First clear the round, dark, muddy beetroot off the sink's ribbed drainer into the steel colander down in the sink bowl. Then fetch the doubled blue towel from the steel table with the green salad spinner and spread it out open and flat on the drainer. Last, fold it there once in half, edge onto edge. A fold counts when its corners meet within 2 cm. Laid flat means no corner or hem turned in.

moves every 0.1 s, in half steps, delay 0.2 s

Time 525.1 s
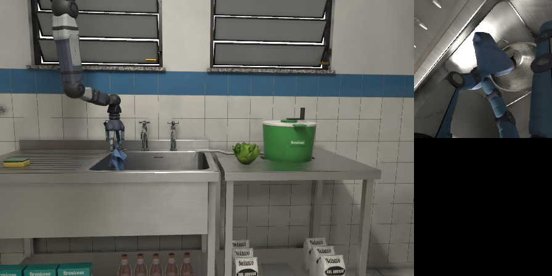C508 R374569653501600500600499507000t500492647i598500642m500507647r410500645e347493593

hold
hold
hold
hold
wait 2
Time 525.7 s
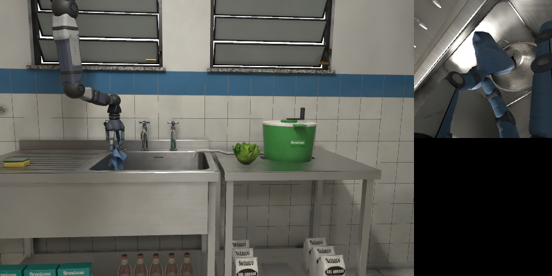C508 R374569653501600500600499507000t500492647i598500642m500507647r410500645e347493593

hold
hold
hold
R468504498
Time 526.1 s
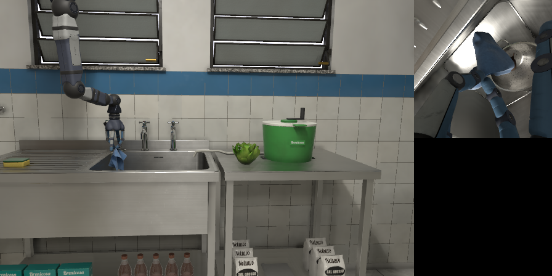C508 R374569653501600500600499507000t500492647i598500642m500507647r410500645e347493593

R437508496499500502500
R419510493
R420508495
R416508494
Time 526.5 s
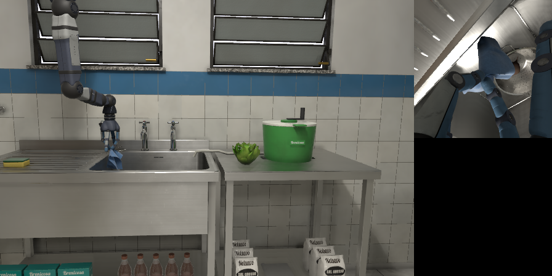C508 R363570653500600499600500507000t500492647i598500642m500507647r410500645e345493590

R418508494
R418508494
R419508493
R419508493
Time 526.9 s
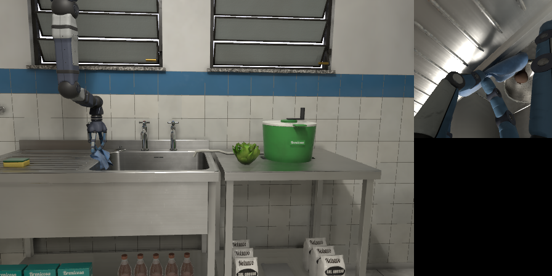C508 R348572652500600500600500507000t500492647i599500642m500507647r410500645e345493587

R418506494
R417506496
R422506496
R433506494
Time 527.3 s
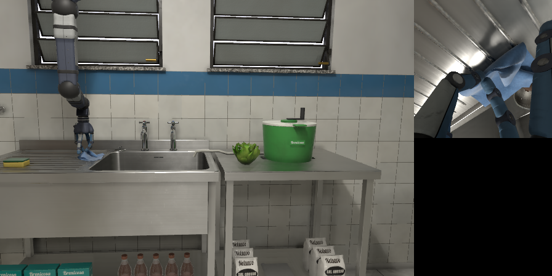C508 R330573650501600500600499507000t500492647i599500642m500507647r410500645e344493587

R445504497
R468504498
hold
hold
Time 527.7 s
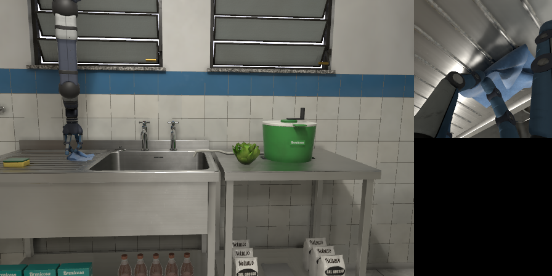C508 R317575649500600500600500507000t500492647i599500642m500507647r410500645e343493591

hold
hold
R487508499
R475516498502500501500
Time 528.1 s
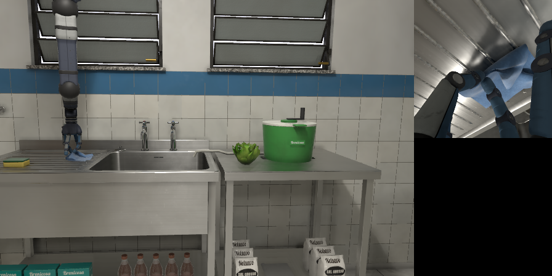C508 R316575649500600500600500507000t500492647i599500642m500507647r410500645e343493591

R468520500
R468520498
R468516498
R471514497
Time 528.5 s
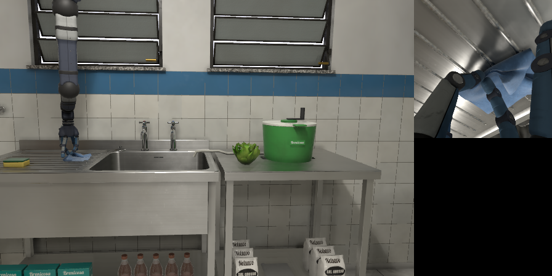C508 R311578649500600500600500507000t500492647i599500642m500507647r410500645e341493593

R484508498
hold
hold
R500500500
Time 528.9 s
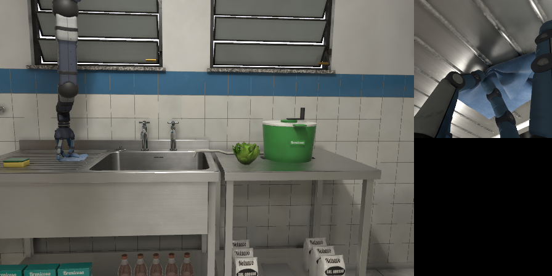C508 R306581649500600500600500507000t500492647i599500642m500507647r410500645e339492596

Ri503500498m500487493
Rt500504496i504500497m500493495r494500497
Rt500494498i507500495m500506498r486500492
Rt500487499i512500491m500514499r479500487
Rt500486500i513500491m500516500r485500490
Rt500490501m500512502r490500493
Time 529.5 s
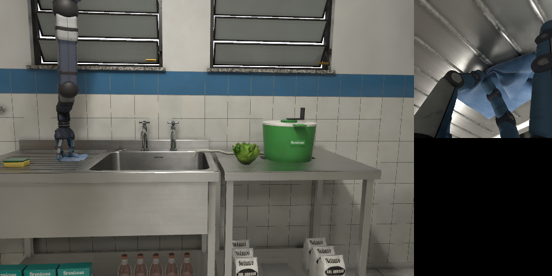C508 R306581649500600500600500507000t500491646i599500641m500507646r405500642e339492596

Ri504500496r493500495
Ri505500495
hold
Ri504500497
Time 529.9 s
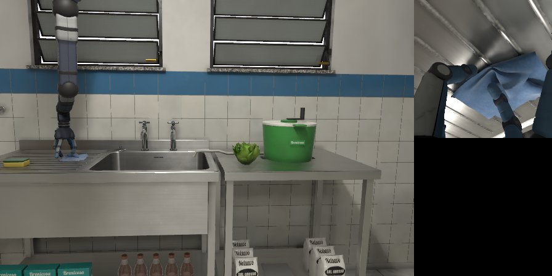C508 R306581649500600500600500507028t500478646i610500633m500521647r388500631e339492596

hold
hold
R500496500t500501500
R502478501
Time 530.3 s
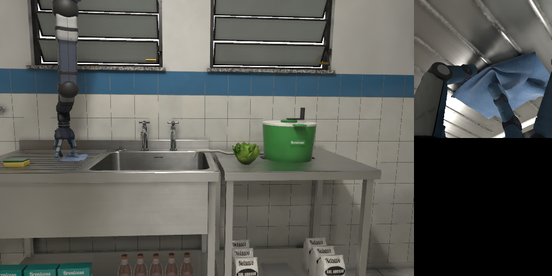C508 R306581649500600500600500507028t500477647i615500629m500522647r385500629e339492596

R504458500498500499500
R504450500
R503454499
R500472500
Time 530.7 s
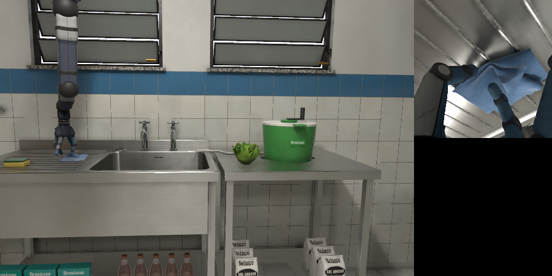C508 R307574649500600500600500507028t500478647i615500629m500522647r385500629e341493594

hold
hold
hold
R506500502500488500500t500498500m500501500
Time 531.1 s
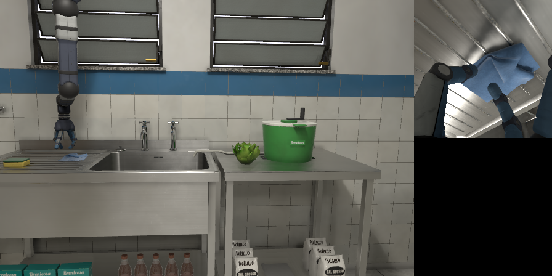C508 R307569649500600500600500507027t500478647i615500629m500522647r385500629e341493593

R509502504500478500500t500495500m500505500
R514504503500470500500t500492500m500508500
R514504503500466500500t500490500m500511500
R516502504500464500500t500489500m500512500
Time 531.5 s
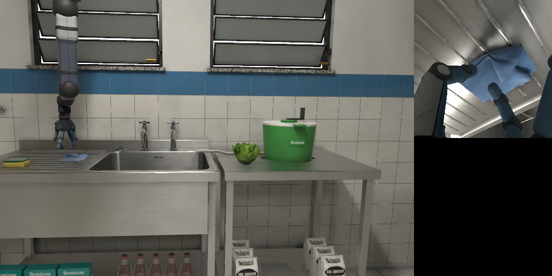C508 R308570649500600500599500515030t500477647i615500629m500523647r385500629e341493593

R513502505500464500500t500488500m500512500
R515502506500464500500t500488500m500512500
R515502506500462500500t500488500m500512500
R516504504500462500500t500489500m500512500
